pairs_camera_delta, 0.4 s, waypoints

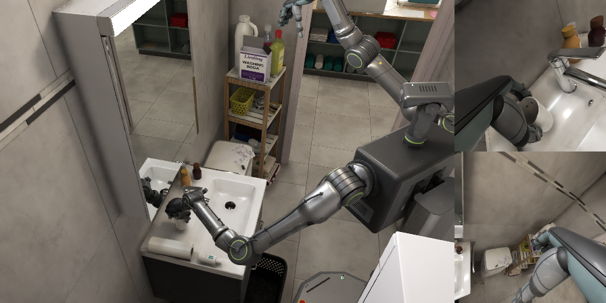R 270 -524 1472, 1 75 66, -50 -57 65, 114, tips 18 -13 147, 25 124 148, 5 125 149, -15 125 145, -33 123 122. L -225 318 1672, 2 75 66, 84 35 -41, 54, tips 18 -19 148, 29 -91 149, 8 -91 149, -12 -51 67, -26 -50 61. Camera 1532, -1 -75 -66

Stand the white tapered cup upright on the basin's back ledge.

R: position x=+1 y=+0 z=-1 rotation rx=+0.0 ry=-0.1 rz=+0.1 | L: position x=-22 y=+14 z=+16 rotation rx=-0.3 ry=-2.8 rz=-1.3 grip=-15 thumb thumb_x=+3 thumb_y=-25 thumb_z=-5 index index_x=-2 index_y=+11 index_z=-2 middle middle_x=+0 middle_y=+13 middle_z=-3 ring ring_x=+0 ring_y=-1 ring_z=-1 little little_x=+1 little_y=+1 little_z=+0
